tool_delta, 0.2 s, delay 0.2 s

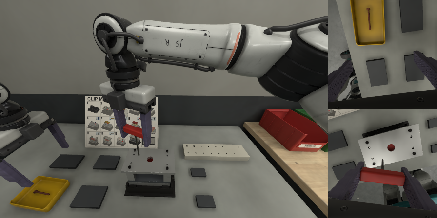R -87 248 245, 0 100 0, 90 0 -43, 75. L -400 350 231, 0 100 0, 3 0 100, 128. Base. Camera 527, 0 51 86, 100 0 0

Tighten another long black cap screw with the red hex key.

R481484499500500413490 L500500500 B500500500
